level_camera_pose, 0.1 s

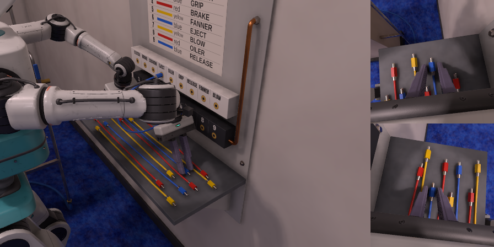R 8 669 796, 26 91 -34, -80 0 -60, 23. L -291 668 1187, -26 91 34, 80 0 61, 28. Camera 687, 0 53 85, 100 -1 0
R502667449526591466420500440023 L427667547474591534580500561028

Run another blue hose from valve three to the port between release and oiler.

R501667450526591466420500440023 L427667547474591534580500560028
